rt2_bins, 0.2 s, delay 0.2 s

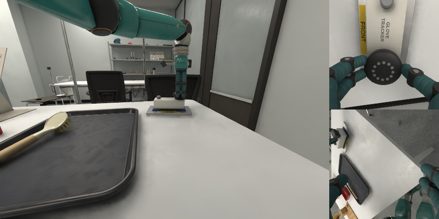R 437 -258 963, 23 60 -77, -27 -72 -64, 109, tips 0 -64 145, 12 63 146, -12 62 147. L 684 172 839, -1 0 -100, 94 33 -1, 48, tips 0 33 145, 12 -32 146, -12 -33 146. Base. Head 22 17. Camera 178 35 923, 88 36 -30, 38 -93 0

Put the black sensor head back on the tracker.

0 128 128 128 128 128 128 34 128 128 128 128 128 128 128 128 128 128 128 126 128 128 128 187 128 128 128 128 128 128 128 128 128 128 128 128 128 128
